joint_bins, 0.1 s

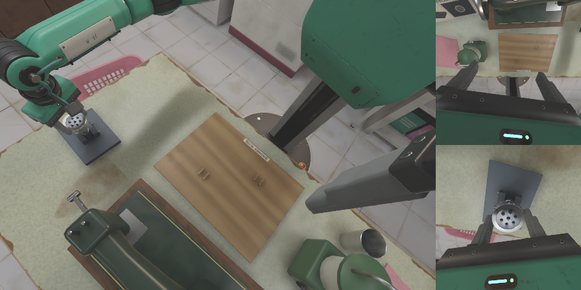R joints 76 31 -68 52 -110 93 78, 779 -340 101, 1 -2 -100, 86 51 0, 57. L joints 126 30 -96 75 118 -110 49, 609 186 508, 0 0 -100, 0 -100 0, 110. Torso joints 618. Camera 692 87 637, -33 -24 -91, -78 61 12

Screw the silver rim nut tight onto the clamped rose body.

127 128 131 128 126 129 169 110 128 128 128 128 128 128 128 255 128
